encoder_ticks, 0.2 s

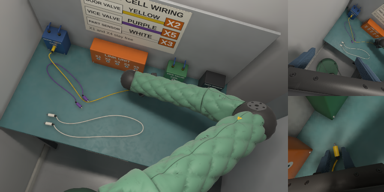R joints -8 77 -32 108 36 -74 129, 466 -690 23, 1 -46 -89, -100 -3 0, 30. L joints 170 -5 -146 145 30 -2 -16, 466 -29 528, 36 -24 -90, -36 -93 11, 110. Torso joints 935. Camera 132 -349 1106, 25 -27 -93, -49 -87 12
1962,2926,1680,3280,2460,1212,3510,30,3982,1988,387,3694,2393,2023,1862,110,935

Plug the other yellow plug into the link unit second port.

1963,2919,1678,3271,2454,1216,3506,30,3981,1989,387,3694,2393,2022,1862,110,935
